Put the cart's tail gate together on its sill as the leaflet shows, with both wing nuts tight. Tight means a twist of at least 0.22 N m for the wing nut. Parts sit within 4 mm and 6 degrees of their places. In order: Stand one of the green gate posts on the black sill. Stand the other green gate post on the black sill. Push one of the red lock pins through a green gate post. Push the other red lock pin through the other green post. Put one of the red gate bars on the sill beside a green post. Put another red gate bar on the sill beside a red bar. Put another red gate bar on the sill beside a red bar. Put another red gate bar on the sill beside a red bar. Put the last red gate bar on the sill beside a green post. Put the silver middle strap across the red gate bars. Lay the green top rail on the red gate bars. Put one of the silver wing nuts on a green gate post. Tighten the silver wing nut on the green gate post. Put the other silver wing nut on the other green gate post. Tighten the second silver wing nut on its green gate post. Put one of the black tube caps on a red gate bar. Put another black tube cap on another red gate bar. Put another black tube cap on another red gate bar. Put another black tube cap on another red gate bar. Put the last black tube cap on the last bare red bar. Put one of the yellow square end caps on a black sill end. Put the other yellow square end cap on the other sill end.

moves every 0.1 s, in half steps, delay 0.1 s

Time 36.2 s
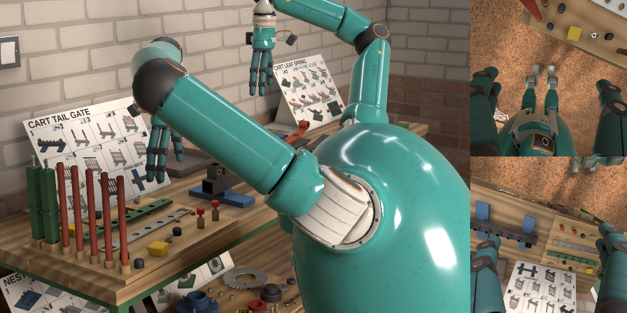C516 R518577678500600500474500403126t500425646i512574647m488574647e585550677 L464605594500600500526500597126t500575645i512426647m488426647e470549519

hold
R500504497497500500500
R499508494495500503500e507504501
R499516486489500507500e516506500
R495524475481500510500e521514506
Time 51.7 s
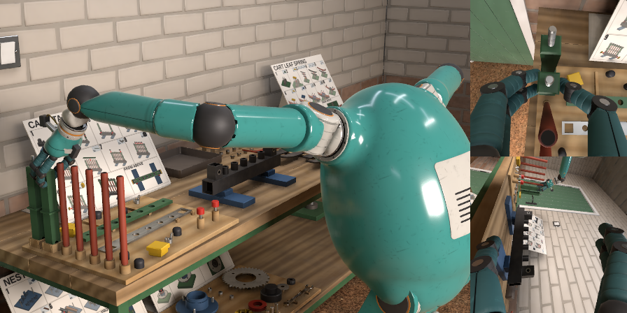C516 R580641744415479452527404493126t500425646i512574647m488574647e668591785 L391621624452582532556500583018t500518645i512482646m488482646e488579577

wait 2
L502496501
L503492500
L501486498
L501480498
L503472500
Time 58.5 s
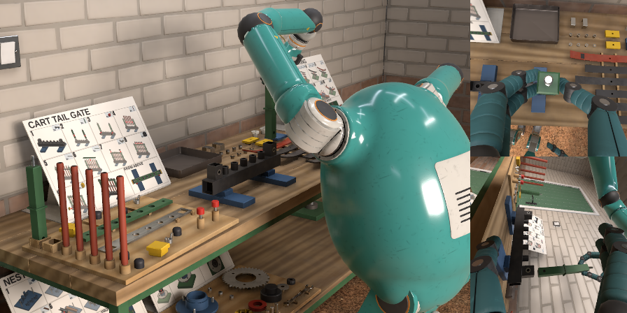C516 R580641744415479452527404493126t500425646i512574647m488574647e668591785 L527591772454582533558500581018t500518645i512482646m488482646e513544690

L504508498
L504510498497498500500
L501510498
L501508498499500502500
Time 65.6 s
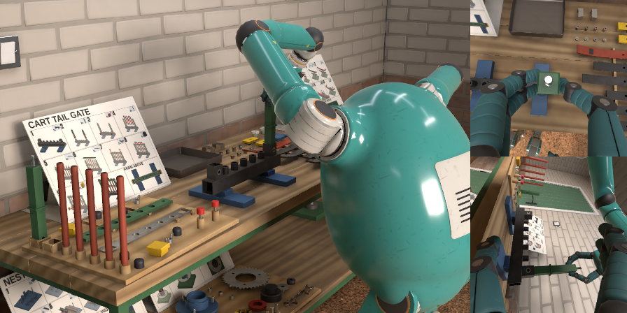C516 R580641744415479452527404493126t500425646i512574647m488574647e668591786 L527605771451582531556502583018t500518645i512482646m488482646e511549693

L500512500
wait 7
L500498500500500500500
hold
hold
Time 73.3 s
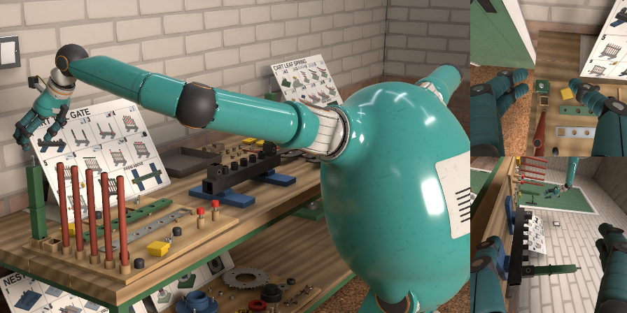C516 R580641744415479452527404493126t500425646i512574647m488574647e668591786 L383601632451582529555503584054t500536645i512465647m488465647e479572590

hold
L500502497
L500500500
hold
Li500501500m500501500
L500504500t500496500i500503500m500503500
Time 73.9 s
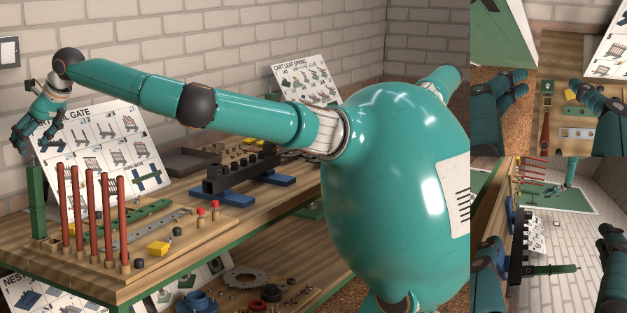C516 R580641744415479452527404493126t500425646i512574647m488574647e668591786 L382602631451582529554503584054t500536645i512465647m488465647e479572591

L500512500t500498500i500502500
L500522497t500492499i500506499m500506499
L500530497t500498500i500502500m500502500
L498540496502498501500t500494499i500505499m500505499
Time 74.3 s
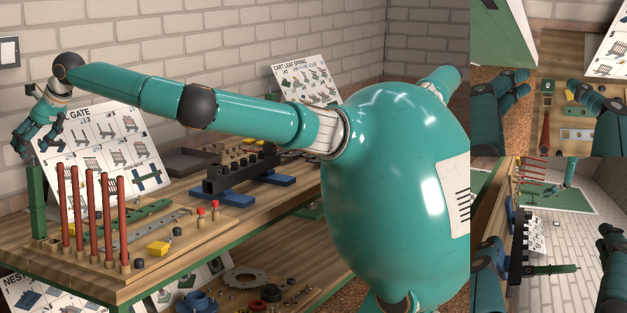C516 R580641744415479452527404493126t500425646i512574647m488574647e668591786 L382605631451582529554503584046t500532645i512468646m488469646e479572590

L498548499t500501500i500500501m500500501
L500548497
L503540500t500502501
L502532501
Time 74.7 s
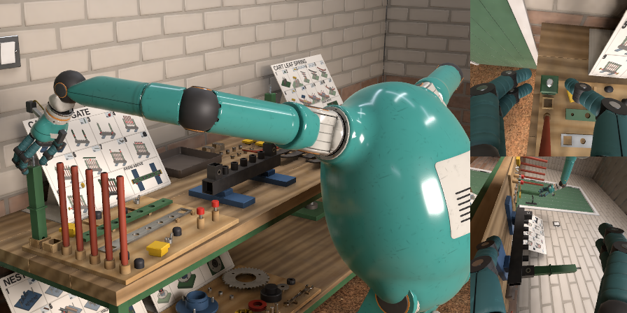C516 R580641744415479452527404493126t500425646i512574647m488574647e668591786 L382615630450582529554503584044t500531645i512469647m488469647e481573588

L499526502
L500518503
L500512503
L500506500
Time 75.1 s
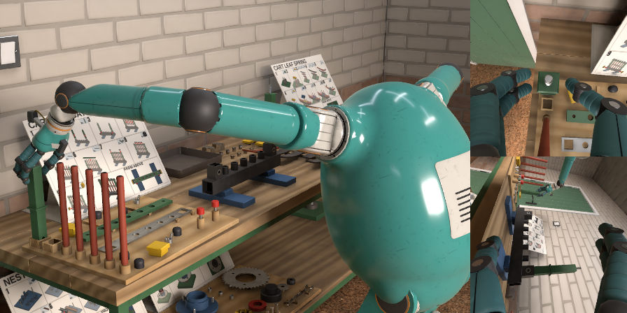C516 R580641744415479452527404493126t500425646i512574647m488574647e668591786 L382620631450582529554503584045t500532646i512469647m488469647e481574587

hold
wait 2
Lt500495500i500506500m500506500
hold
Lt500495500i500506500m500506500
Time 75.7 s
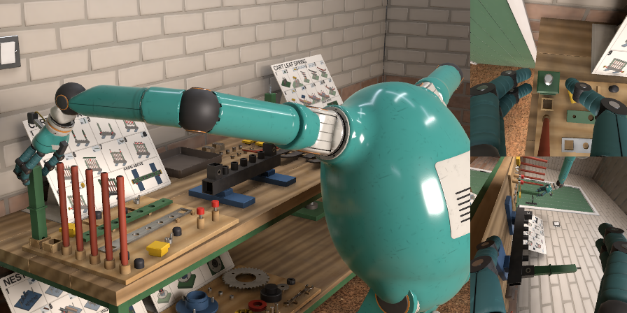C516 R580641744415479452527404493126t500425646i512574647m488574647e668591786 L382621631450582529554503584044t500531646i512470647m488470647e481574587

Lt500495500i500506500m500506500
Lt500495500i500506500m500506500
Lt500495500i500506500m500506500
Lt500495500i500506500m500506500
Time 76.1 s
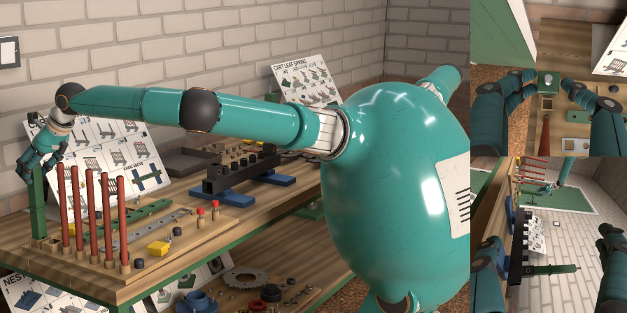C516 R580641744415479452527404493126t500425646i512574647m488574647e668591786 L382620631450582529554503584029t500524646i512477647m488478647e481574587

Lt500495500i500506500m500506500
Lt500499500i500506500m500503500
Lt500493498i500506498m500506498
Lt500480491i500515493m500515493
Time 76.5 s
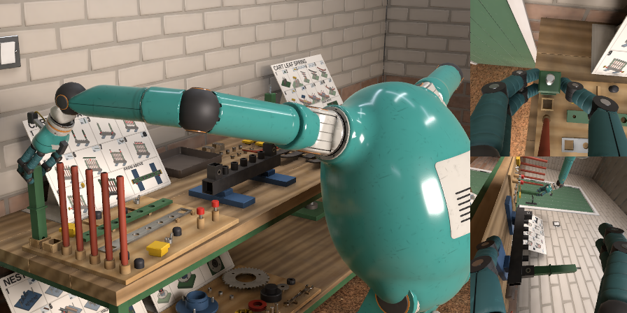C516 R580641744415479452527404493126t500425646i512574647m488574647e668591786 L382620631450582529554503584022t500521646i512482648m488482648e481574587

Lt500469484i500523489m500524489
Lt500467482i500525488m500525488
Lm500525488
hold
Li500525488
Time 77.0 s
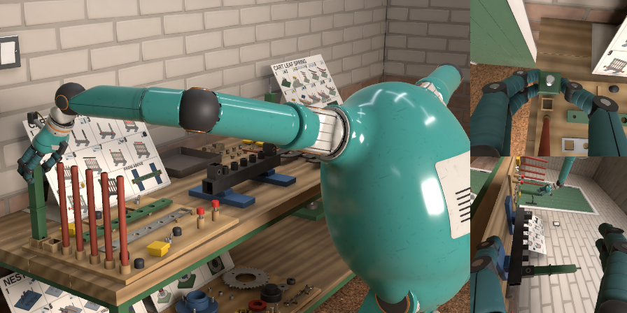C516 R580641744415479452527404493126t500425646i512574647m488574647e668591786 L382621630450582529554503584018t500519645i512484647m488483646e481574587

hold
L502498501
L502494501
L503490500
L502484501
L502476501
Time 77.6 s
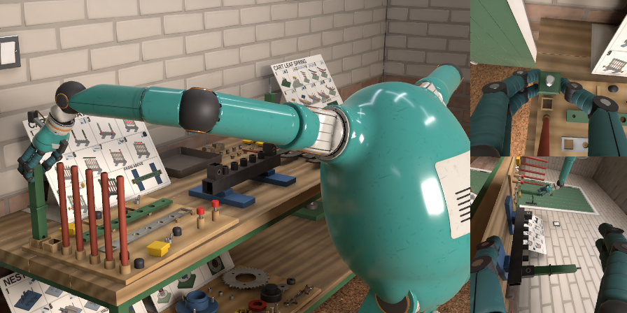C516 R580641744415479452527404493126t500425646i512574647m488574647e668591786 L382620631450582529554503584018t500519645i512484647m488483646e481574587

L499468502
L500460500
L501456498
L510452503
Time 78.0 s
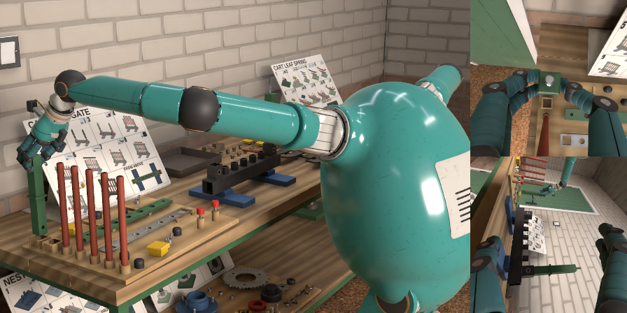C516 R580641744415479452527404493126t500425646i512574647m488574647e668591786 L382612631450582529554503584018t500519645i512484647m488483646e481573588

L523448516
L536450529
L544458541501502498500
L554466551
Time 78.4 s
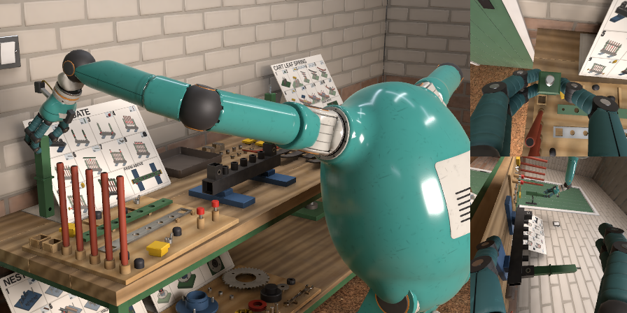C516 R580641744415479452527404493126t500425646i512574647m488574647e668591786 L387602635450582529554503584018t500519645i512484647m488483646e482572587

L564472557500502500500
L570474560500502500500
L569474561
L569476561501502498500
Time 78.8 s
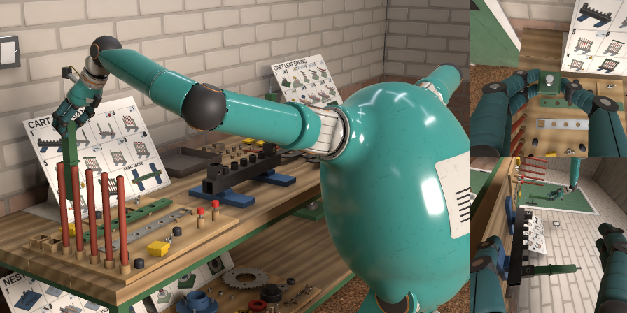C516 R580641744415479452527404493126t500425646i512574647m488574647e668591786 L401596648451582530555503584018t500519645i512484647m488483646e484571584

L570478562
L573478562500502500500
L574480561
L574484561501502498500
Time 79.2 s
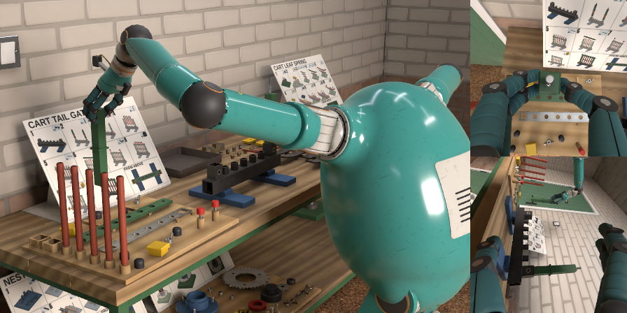C516 R580641744415479452527404493126t500425646i512574647m488574647e668591786 L417592661451582530556503583018t500519645i512484647m488483646e484571585

L573486557
L571488555
L571494552498502499500
L569498551
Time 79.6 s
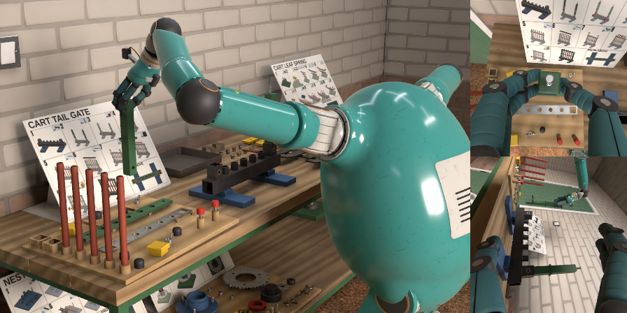C516 R580641744415479452527404493126t500425646i512574647m488574647e668591786 L433589674451582531556502583018t500519645i512484647m488483646e481570589

L569496548e486486530
L572494548
L574492545
L573498544
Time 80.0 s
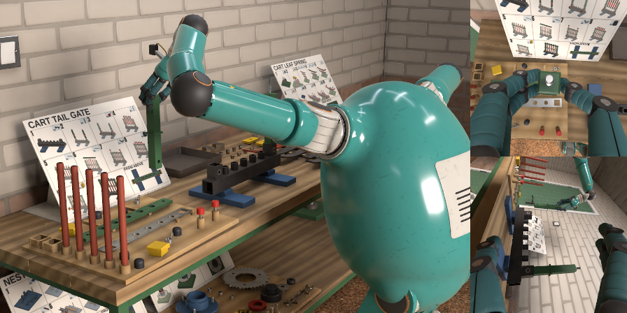C516 R580641744415479452527404493126t500425646i512574647m488574647e668590786 L448589685452582531557502582018t500519645i512484647m488483646e478567595

L573494544e485480547
L573496547
L573494549
L572496548e490476566
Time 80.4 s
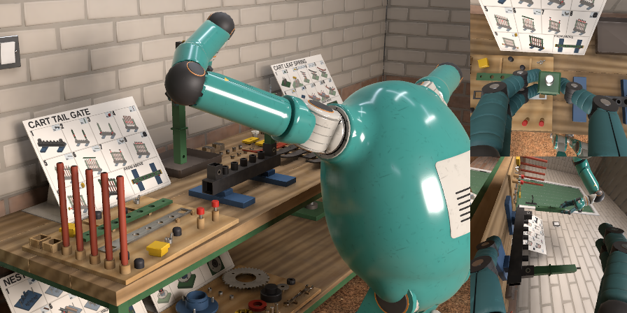C516 R580641744415479452527404493126t500425646i512574647m488574647e667590786 L464588695452582531557502582018t500519645i512484647m488483646e474563606

L569496546
L561500542
L551502536
L539508532
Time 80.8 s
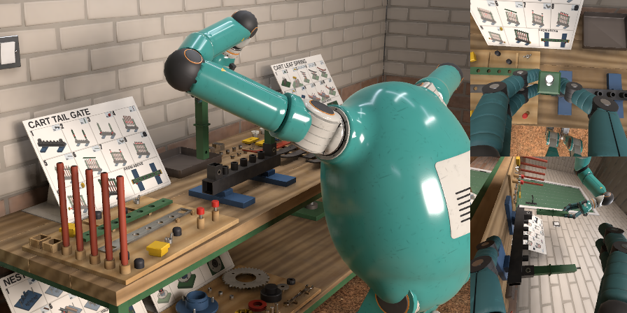C516 R580641744415479452527404493126t500425646i512574647m488574647e668591786 L478588704452582531557502582018t500519645i512484647m488483646e472558621

L530510527
L522510520e503490528
L517510517
L513508513
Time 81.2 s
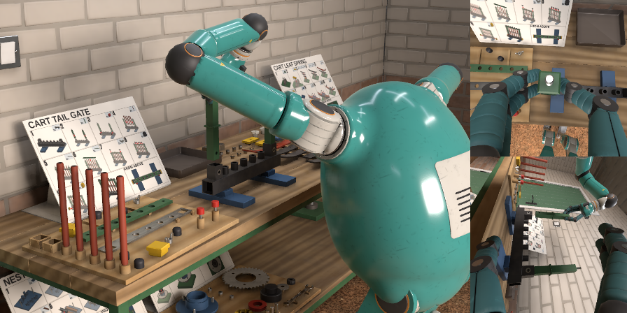C516 R580641744415479452527404493126t500425646i512574647m488574647e668591786 L484590710452582531557502582018t500519645i512484647m488483646e472556630

L508508509
L506504505
hold
hold
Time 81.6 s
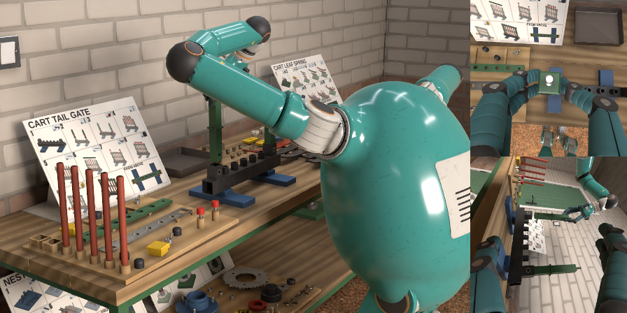C516 R580641744415479452527404493126t500425646i512574647m488574647e668591786 L486592712452582531557502582018t500519645i512484647m488483646e472556633

hold
L500500500
L498502499500498500500
L497504500499498502500
L496504502499498502500
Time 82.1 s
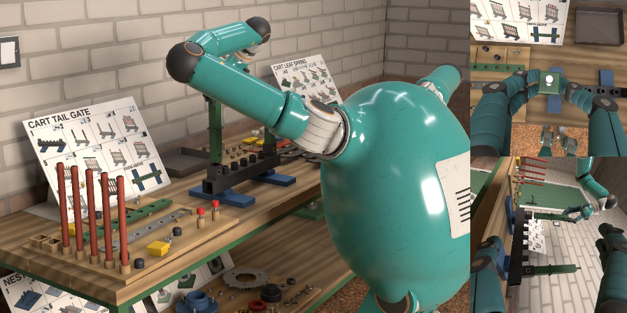C516 R580641744415479452527404493126t500425646i512574647m488574647e668591786 L485592712452582530556502583018t500519645i512484647m488483646e472556633

L497504503499498502500
L499504502499498502500
hold
hold
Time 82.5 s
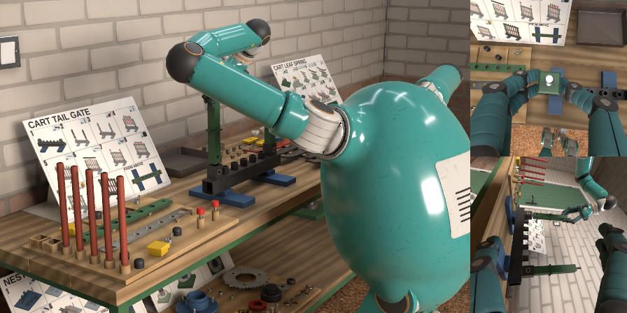C516 R580641744415479452527404493126t500425646i512574647m488574647e668591786 L485594712450582529555504583018t500519645i512484647m488483646e472556634

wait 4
L503500500
L503502500
L501504498
L501506498
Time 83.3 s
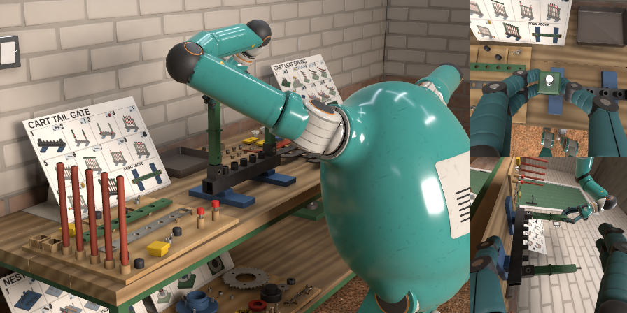C516 R580641744415479452527404493126t500425646i512574647m488574647e668591786 L485594712450582529555504583018t500519645i512484647m488483646e472556634

L500506500
L499506502
L500506500
L501506498
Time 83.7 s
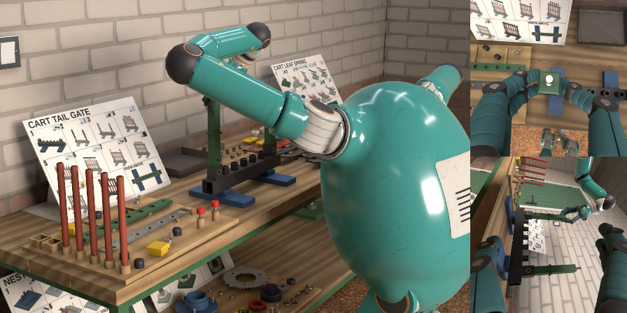C516 R580641744415479452527404493126t500425646i512574647m488574647e668591786 L485596712450582529555504583018t500519645i512484647m488483646e472557634

L500506500
L500508500
L502510501
L500510500
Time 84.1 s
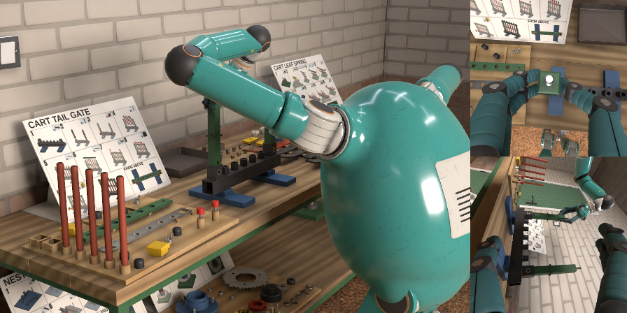C516 R580641744415479452527404493126t500425646i512574647m488574647e668591786 L485598712450582529555504583018t500519645i512484647m488483646e471558634

L498510499
L498508499
L500508500
L500508500
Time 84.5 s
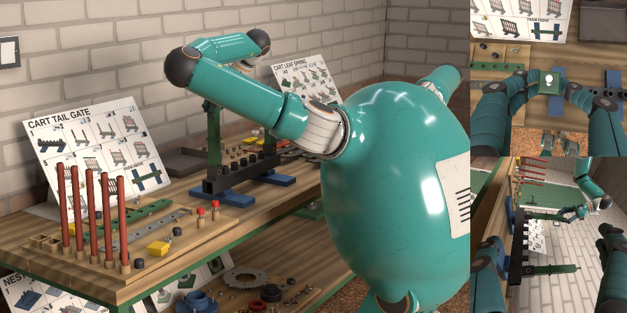C516 R580641744415479452527404493126t500425646i512574647m488574647e668591786 L485600712450582529555504583018t500519645i512484647m488483646e471559634

L501510498
L501510498
L503510500
L503508500
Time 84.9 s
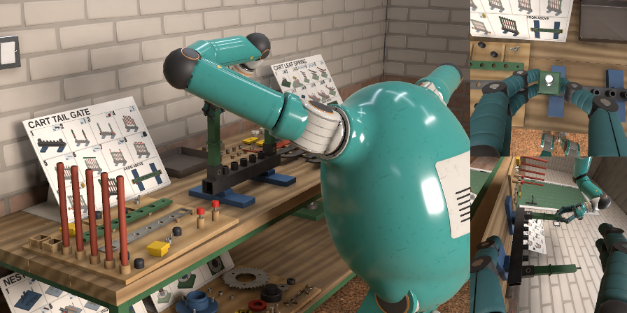C516 R580641744415479452527404493126t500425646i512574647m488574647e668591786 L485603712450582529555504583018t500519645i512484647m488483646e470560634

L502508501
hold
hold
L501498498
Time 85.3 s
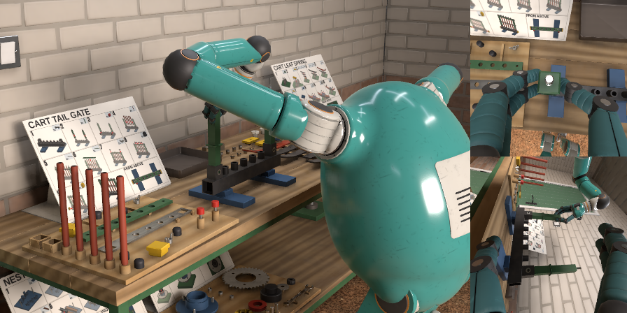C516 R580641744415479452527404493126t500425646i512574647m488574647e668591786 L485604712450582529555504583018t500519645i512484647m488483646e470560635

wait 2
L500502500
L500508500
L500512500
L500514500
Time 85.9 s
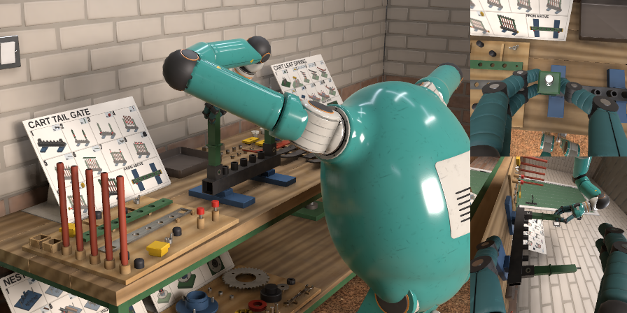C516 R580641744415479452527404493126t500425646i512574647m488574647e668591786 L485605712450582529555504583018t500519645i512484646m488483646e470561635

hold
hold
L500512500
hold
L500510500
hold
Lt500470484i500526487m500526488
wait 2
L500512500t500479490i500515494m500515494
Lt500491500i500504501m500504501
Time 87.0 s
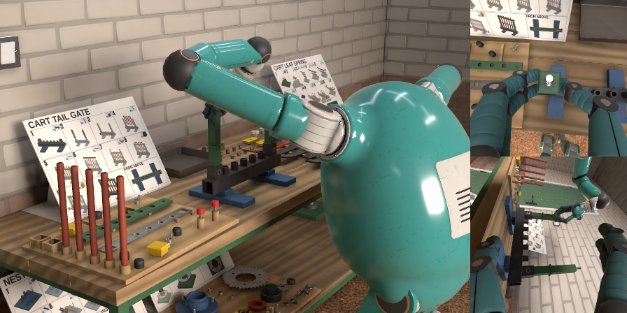C516 R580641744415479452527404493126t500425646i512574647m488574647e668591786 L485605712450581529555504583018t500519644i512484646m488483646e470561635

Lt500521508i500475506m500476507
Lt500544505i500458504m500455503
Lt500552500i500457500m500456500
Lt500536496i500471497
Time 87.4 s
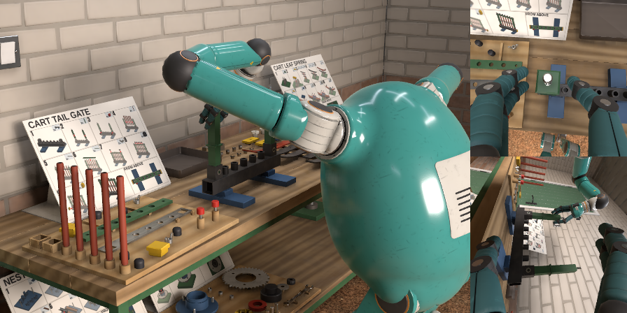C516 R580641744415479452527404493126t500425646i512574647m488574647e668591786 L485606712450582529555504583073t500545652i512456653m488455653e470561635

L501500498t500519495i500477495m500479495
Lt500509496m500487496
Lt500506497i500491497
B497501499
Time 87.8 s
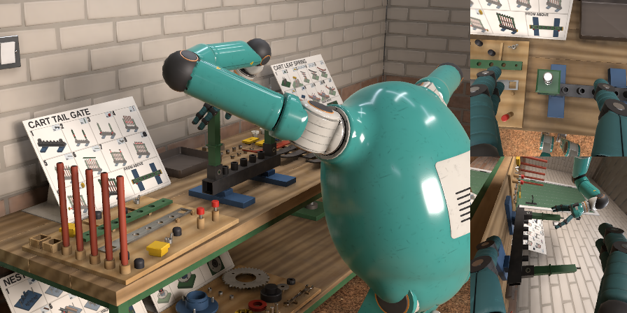C516 R580641744415479452527404493126t500425646i512574647m488574647e668591786 L485606712450582529555504583126t500573646i512428648m488428648e470561635

Li500499499 B488505498
Lt500500501 B475509496
Lt500499501 B462514494
B452518492
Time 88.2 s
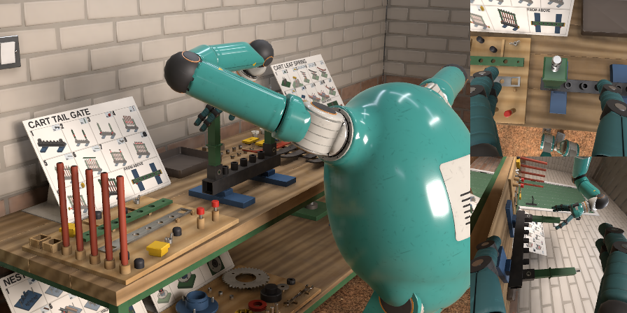C516 R583641738415479452527404493126t500425646i512574647m488574647e671591780 L488607707451582529556504583126t500576645i512426647m488426647e472561631

B446521491
B443521491
B444521491
B449519492
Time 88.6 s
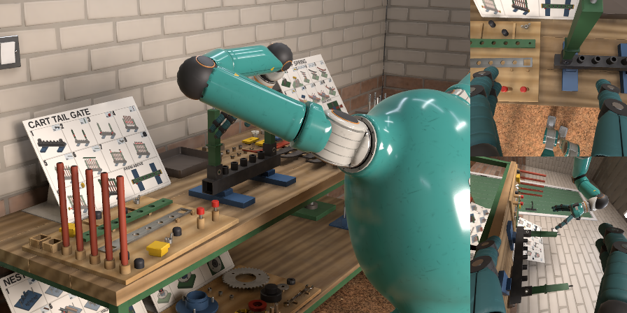C516 R595641714413479455527404492126t500425646i512574647m488574647e683591756 L499606685451582531558504581126t500575646i512426647m488426647e480561612

B456516493
B466513494
B479508496
hold
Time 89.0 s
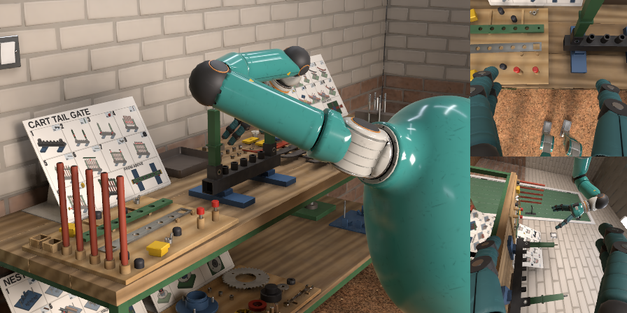C516 R604641696412479456527404492126t500425646i512574647m488574647e693591734 L507606669452582532560504580126t500575646i512426647m488426647e487561595

hold
hold
hold
hold
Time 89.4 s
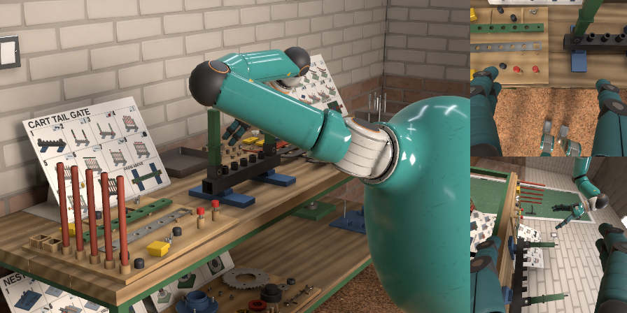C516 R604641697412479457527404492126t500425646i512574647m488574647e694591733 L507607670452582532560504580126t500575646i512426647m488426647e488561593

hold
hold
hold
L494506501498500496500t500495499i500505500m500505500
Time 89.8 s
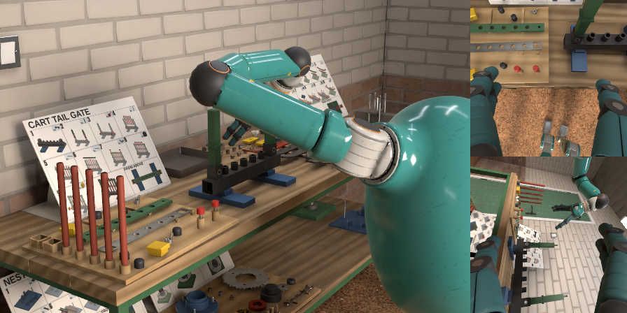C516 R604641696412479457527404492126t500425646i512574647m488574647e694591732 L507606670452582532560504580126t500575646i512426647m488426647e488561593

L487512500495500493500t500491499i500509500m500509500
L479522501490498487500t500489499i500512500m500512500
L469532503488498480500t500490500i500511500m500511500
L462540505485498475500t500492500i500511500m500511500
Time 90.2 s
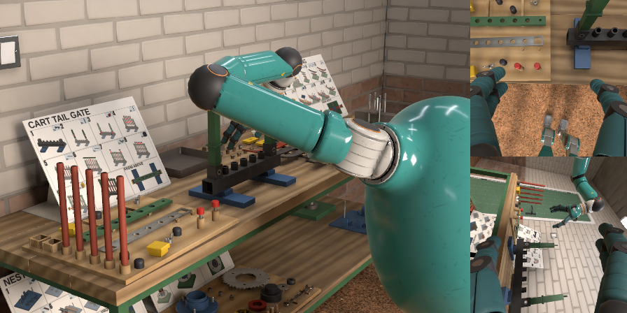C516 R604641696412479456527404492126t500425646i512574647m488574647e694591732 L504610670458587527559504580111t500565645i512437647m488437647e487563592

L457544506481498472500t500494500i500511500m500511500
L455546505481500469500t500494500i500511500m500511500
L455548502483500470500t500494500i500511500m500511500
L458550502481498472500t500493500i500511500m500511500
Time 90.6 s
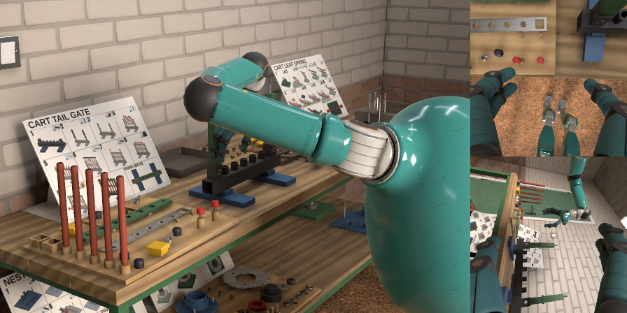C516 R604641696412479457527404492126t500425646i512574647m488574647e694591732 L495620670478597514559501580090t500556646i512450647m488450647e485569591

L461552504483498473500t500492500i500511500m500511500
L465550505486498479500t500492500i500512500m500512500
L473550504490500484500t500491500i500512500m500512500
L483546502493500489500t500491500i500511500m500511500
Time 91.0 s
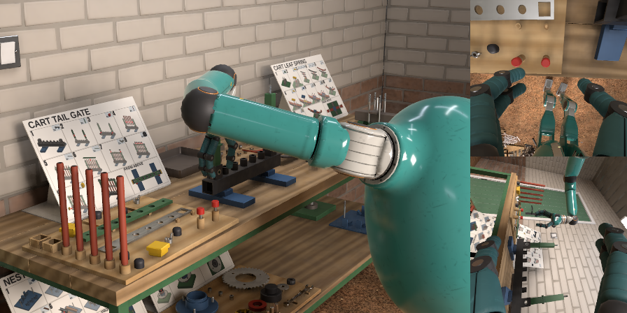C516 R604641696412479457527404492126t500425646i512574647m488574647e694591732 L488631671497600503558500581068t500548646i512463647m488463647e483575594

L490540500t500491500i500505500m500505500e498510506
L496530499498498499500t500489500i500504500m500504500
L501518498t500488500
Lt500493498i500508498m500508498
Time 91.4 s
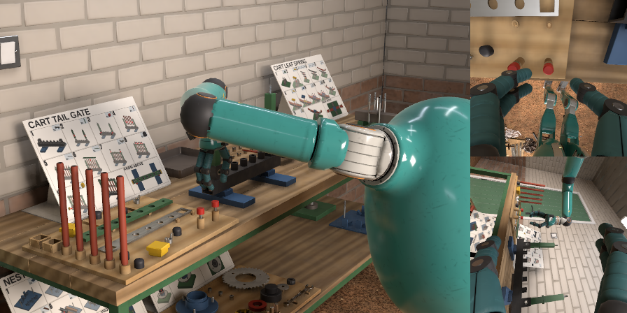C516 R604641696412479457527404492126t500425646i512574647m488574647e694591732 L486639671501600500558500581048t500536646i512470647m488470647e482578596

L500504500t500497500i500501500m500501500
Lt500493499i500505499m500505499
Lt500498501i500497501m500498501
Lt500498500i500499500m500499500
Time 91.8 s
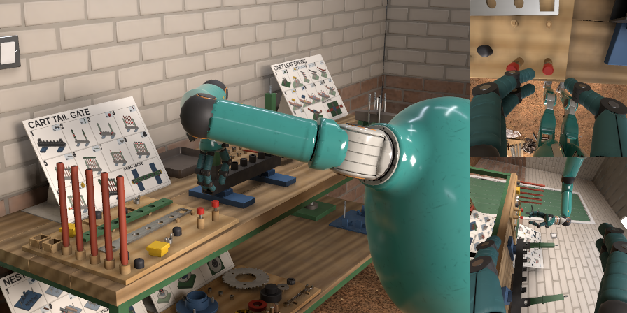C516 R604641696412479456527404492126t500425646i512574647m488574647e694591732 L486640671500600500558500582036t500528645i512475646m488475646e482579596

L500506500
L500514500i500501500m500501500
L500524497t500499500i500501500m500501500
L500532497t500501500i500499500m500499500
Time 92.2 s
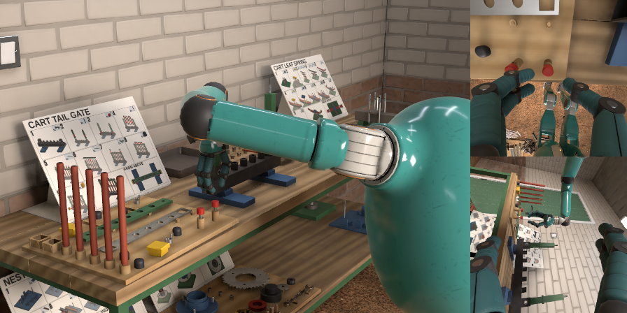C516 R604641696412479456527404492126t500425646i512574647m488574647e694591732 L486642671500600500558500582037t500528645i512474646m488474646e482579596

L501534498t500495499i500503499m500503499
L501534498t500500501i500500501m500500501
L500528500500502503500t500494499i500505499m500505499
L500522500t500501500i500500501m500500501
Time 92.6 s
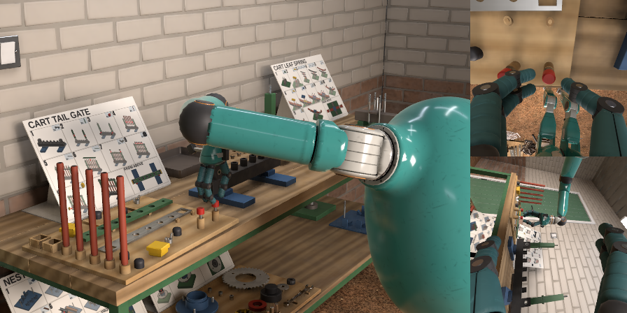C516 R604641696412479456527404492126t500425646i512574647m488574647e694591732 L486649670500600500558500581034t500526645i512475647m488475647e482582596

L503514500500500500500t500501500
L502508501
Li500499500m500499500
hold
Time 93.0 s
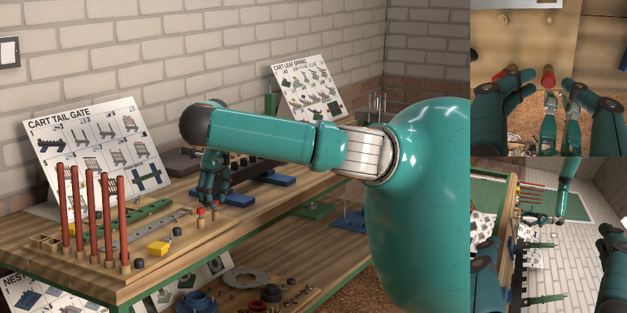C516 R604641696412479456527404492126t500425646i512574647m488574647e694591732 L486652670500600500558500581034t500526645i512475647m488475647e482584596

hold
L498502499t500498499i500503499m500503499
L497504497t500490498i500509498m500509498
L497504497t500496500i500505500m500505500
Lt500497501i500504501m500504501
Lt500498501i500503501m500503501
